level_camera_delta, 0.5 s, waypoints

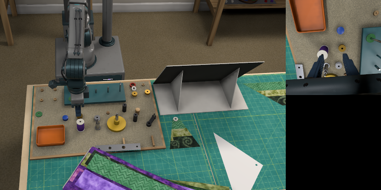R -162 1114 906, 0 100 0, -17 0 99, 44. Base. Camera 1223, 7 74 67, 100 -9 0

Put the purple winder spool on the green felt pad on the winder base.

R510516470500500500504 B500500500
